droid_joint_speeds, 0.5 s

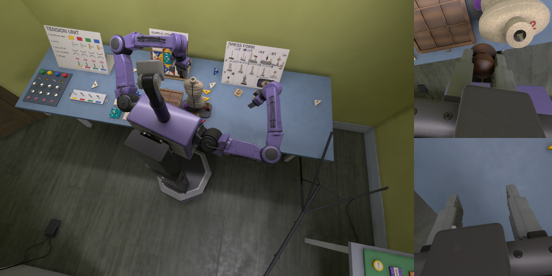R joints 144 86 47 112 -35 -104 -17, 440 -353 243, 8 33 -94, 97 -25 0, 57. L joints 123 32 100 109 -4 -133 127, 340 59 401, 0 1 -100, -12 -99 -1, 26. Torso joints 745. Base. Camera -265 -390 1331, 32 16 -93, 44 -90 -1

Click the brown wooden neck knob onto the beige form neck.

[0.00, 0.00, 0.00, 0.00, 0.00, 0.00, 0.01, 0.40, -0.08, -0.19, -0.04, -0.21, -0.15, 0.03, -0.02, 0.83, 0.000, 0.000, 0.000, 0.000]
